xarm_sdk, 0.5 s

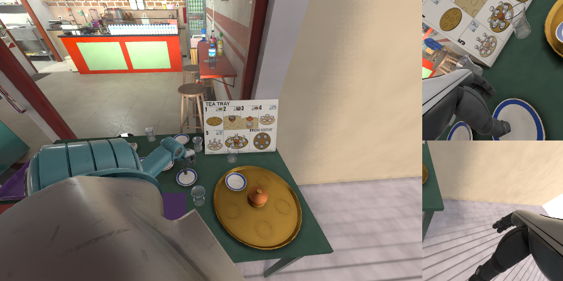R 383 -277 211, 0 0 -100, 100 0 0, 96, tips 15 -12 123, 21 106 124, 4 106 125. L 302 523 47, -11 -7 -99, -83 -54 13, 58, tips 15 -8 124, 21 -81 125, 5 -82 125. Base. Head 52 42. Camera 85 66 673, 46 59 -67, 79 -62 0
right.set_servo_cartesian([382.9, -276.6, 210.7, -180.0, 0.0, 90.0])
right.set_gripper_position(850)
right.move_thumb(15.0, -11.9, 123.1)
right.move_index(21.2, 105.6, 124.3)
right.move_middle(4.0, 106.1, 125.3)
left.set_servo_cartesian([301.5, 523.0, 47.2, 172.7, 0.1, -56.9])
left.set_gripper_position(517)
left.move_thumb(15.0, -8.2, 124.4)
left.move_index(21.2, -80.6, 125.2)
left.move_middle(4.5, -82.5, 125.1)
base.move(0.0, 0.0, 0.0)
head.move(52.0, 42.0)

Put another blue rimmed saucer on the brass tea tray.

right.set_servo_cartesian([382.9, -276.7, 210.7, -180.0, 0.0, 90.0])
left.set_servo_cartesian([305.4, 524.8, 48.2, 172.2, 0.2, -56.9])
left.set_gripper_position(307)
left.move_thumb(15.0, -16.8, 124.4)
left.move_index(21.2, -69.8, 125.2)
left.move_middle(3.6, -71.7, 125.2)
